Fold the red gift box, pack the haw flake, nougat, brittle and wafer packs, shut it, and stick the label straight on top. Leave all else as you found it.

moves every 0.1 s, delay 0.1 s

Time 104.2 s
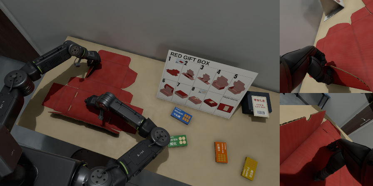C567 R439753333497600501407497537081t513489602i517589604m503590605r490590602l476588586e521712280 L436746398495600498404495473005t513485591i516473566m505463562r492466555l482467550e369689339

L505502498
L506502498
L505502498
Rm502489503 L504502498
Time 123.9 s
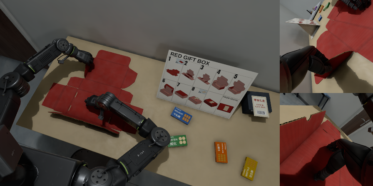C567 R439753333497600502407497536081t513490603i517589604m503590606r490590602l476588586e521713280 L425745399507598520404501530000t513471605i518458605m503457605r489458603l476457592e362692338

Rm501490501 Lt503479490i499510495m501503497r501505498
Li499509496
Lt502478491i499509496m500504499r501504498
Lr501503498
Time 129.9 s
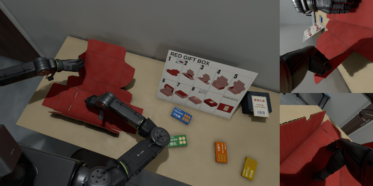C567 R439753333498600502407497536081t513490602i517589604m503590605r490590602l476588586e521712280 L420723386523565572405500530000t514470604i519459605m503459604r489460602l476460592e324685327

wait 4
Rm501493502
Lt499479491m501505497l499500500
hold
hold
Rm501493503
hold
Rt500504501
Rt500504501
hold
hold
Rm501493501 L498498495503499499500
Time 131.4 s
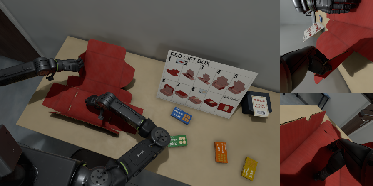C567 R439753333497600502407496536081t513490602i517589604m503589606r490590602l476588586e521712280 L420723386523565572405500530000t514470604i519459605m503459604r489460602l476460592e324685327

L497495489508499497500
L494492482513499496500
L493491477516500495500t498478491i498509496l501501500
L492490474518500494500
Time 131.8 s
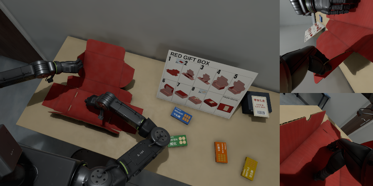C567 R439753333497600502407497536081t513490603i517589604m503589605r490590602l476588586e521712280 L419721382524557578404500529000t513470604i519459605m503459604r489460602l476460592e319688323

L492491473519500493500
L492492472520500493500
L492494472520500494500
L492495472520500494500
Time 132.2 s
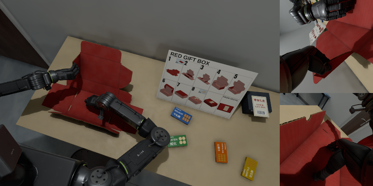C567 R439753333497600502407497536081t513490603i517589604m503589605r490590602l476588586e521712280 L416718374528536589404501530000t513470605i520460605m503459604r489460602l477460592e313697315

L492497472520500494500
L492499472520500493500
L492501472520500493500
Rm501494502 L492503473519500494500
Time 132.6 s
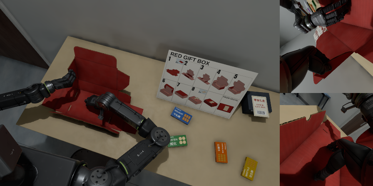C567 R439753333497600502407497536081t513490603i517589604m503589605r490590602l476588586e521712280 L414716365530513595405501530000t513470605i520460605m503459604r489460602l477460592e309709304

L493504474518499495500
L494504477516499495500
L495505482513499496500e505535460
L496504488e505523472
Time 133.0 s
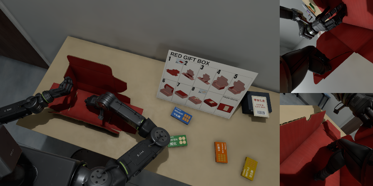C567 R439753333497600502407497536081t513490603i517589604m503590605r490590602l476588586e521712280 L411716356530492595405501530000t513470605i520460605m503459604r489460602l477460592e309721289

L498502494504499499500t500477490i497509496e503512486
Le501505495
hold
hold
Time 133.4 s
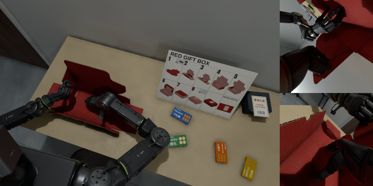C567 R439753333497600502407497536081t513490603i517589604m503590605r490590602l476588586e521712280 L410717354529486595404500529000t513470605i519459605m503459604r489460602l477460592e309724286

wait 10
Lt501477490l501501499
hold
hold
hold
hold
hold
Rt501504501
hold
Lt502477489i497510495l499501500
hold
L500501499
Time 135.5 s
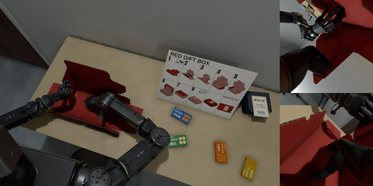C567 R439753333497600502407497536081t513490603i517589604m504590605r490590602l476588586e521712280 L410717354529486595404500529000t513470604i516459605m503459604r489460602l476460592e309724286

R501509498e498499499 Li501506498e503500495
Re497497498 Le505499491
Re496494497 Le508499486
Re495492497 L501501500i500508497e510499483
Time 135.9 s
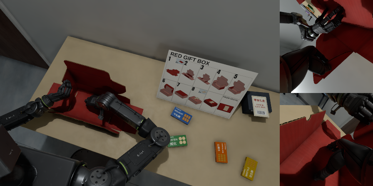C567 R439753333497600502407497536081t513490603i517589604m504590605r490590602l476588586e520711280 L410717354529486595404500529000t513469604i517459605m503459604r489459602l476460592e310724284

Re495490497 Le513499480
Re494488496 Le515498477
Rm500494502e494487496 Le517498474
Re493487496 L500501499e519497473
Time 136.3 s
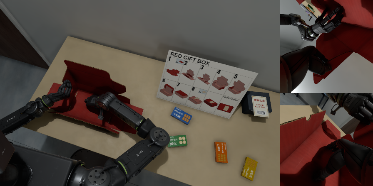C567 R439753333497600501407497536081t513490603i517589604m503590605r490590602l476588586e519706279 L411717354529486595404500529000t513469604i516459605m503459604r489459602l476460592e315723277

Re493486496 Le521496472
Re492486497 Le522494473
Re492486497 Le522493475
Rm500494501e492487497 L500500499e521492479
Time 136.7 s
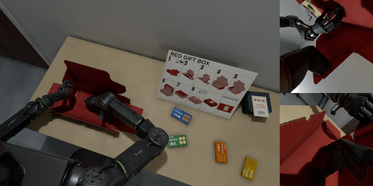C567 R439753333497600501407497536081t513490603i517589604m503590605r490590602l476588586e517700278 L410717354529486595404500529000t513469604i516459605m503459604r489459602l476460592e322721268

Re493489498 Lr501504498l498501500e518491482
Re493491498 Le516492486
R501508498e494493498 Le512492489
Rm500495502e495495498 L500499500
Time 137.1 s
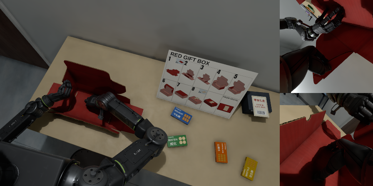C567 R439753333498600501407497536081t513490603i517589604m503589605r490590602l476588586e516696277 L410717354529486595404500529000t513469604i516459605m503459604r489459602l476459592e328718263

hold
Rm501495502
hold
hold
L500500499
